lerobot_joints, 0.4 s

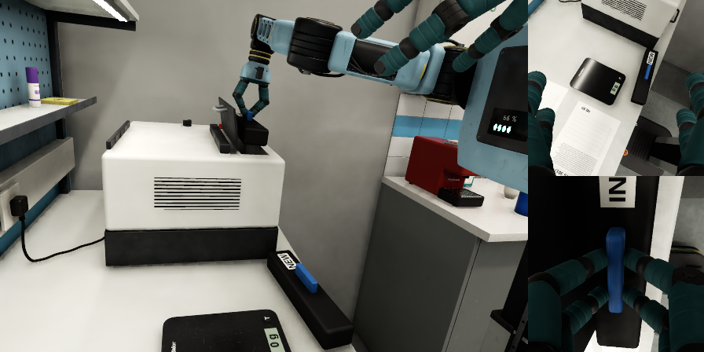R joints 96 9 80 80 -86 -100 91, 397 -606 276, 14 0 -99, -99 0 -14, 7, tips 19 -12 130, 19 11 130, -19 11 130, -19 -12 131. L joints 66 48 -29 130 -80 86 -75, 381 65 418, 25 -69 -68, -90 -42 10, 112, tips 19 66 131, 19 -66 131, -19 -66 131, -19 66 131. Torso joints 878. Camera 589 339 379, -25 -92 -29, -97 23 9
{"right_j1.pos": 95.9, "right_j2.pos": 8.7, "right_j3.pos": 80.2, "right_j4.pos": 80.4, "right_j5.pos": -86.2, "right_j6.pos": -99.7, "right_j7.pos": 91.2, "right_grip.pos": 6, "right_thumb_x.pos": 18.6, "right_thumb_y.pos": -11.8, "right_thumb_z.pos": 129.5, "right_index_x.pos": 18.6, "right_index_y.pos": 11.3, "right_index_z.pos": 130.2, "right_middle_x.pos": -18.6, "right_middle_y.pos": 11.2, "right_middle_z.pos": 130.2, "right_ring_x.pos": -18.6, "right_ring_y.pos": -11.9, "right_ring_z.pos": 130.6, "left_j1.pos": 66.4, "left_j2.pos": 47.7, "left_j3.pos": -28.8, "left_j4.pos": 130.0, "left_j5.pos": -80.3, "left_j6.pos": 85.9, "left_j7.pos": -74.8, "left_grip.pos": 100, "left_thumb_x.pos": 18.6, "left_thumb_y.pos": 66.1, "left_thumb_z.pos": 131.0, "left_index_x.pos": 18.6, "left_index_y.pos": -66.2, "left_index_z.pos": 131.0, "left_middle_x.pos": -18.6, "left_middle_y.pos": -66.2, "left_middle_z.pos": 131.0, "left_ring_x.pos": -18.6, "left_ring_y.pos": 66.2, "left_ring_z.pos": 131.0, "t1.pos": 878.0}

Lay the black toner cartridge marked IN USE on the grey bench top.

{"right_j1.pos": 98.1, "right_j2.pos": 7.1, "right_j3.pos": 76.5, "right_j4.pos": 83.5, "right_j5.pos": -88.2, "right_j6.pos": -102.2, "right_j7.pos": 88.3, "right_grip.pos": 0, "right_thumb_x.pos": 18.6, "right_thumb_y.pos": 15.2, "right_thumb_z.pos": 112.8, "right_index_x.pos": 18.6, "right_index_y.pos": -28.7, "right_index_z.pos": 98.3, "right_middle_x.pos": -18.6, "right_middle_y.pos": -28.7, "right_middle_z.pos": 98.4, "right_ring_x.pos": -18.6, "right_ring_y.pos": 29.5, "right_ring_z.pos": 97.0, "left_j1.pos": 66.1, "left_j2.pos": 48.0, "left_j3.pos": -28.4, "left_j4.pos": 130.2, "left_j5.pos": -80.1, "left_j6.pos": 85.9, "left_j7.pos": -74.9, "left_grip.pos": 100, "left_thumb_x.pos": 18.6, "left_thumb_y.pos": 66.1, "left_thumb_z.pos": 131.0, "left_index_x.pos": 18.6, "left_index_y.pos": -66.2, "left_index_z.pos": 131.0, "left_middle_x.pos": -18.6, "left_middle_y.pos": -66.2, "left_middle_z.pos": 131.0, "left_ring_x.pos": -18.6, "left_ring_y.pos": 66.2, "left_ring_z.pos": 131.0, "t1.pos": 878.3}
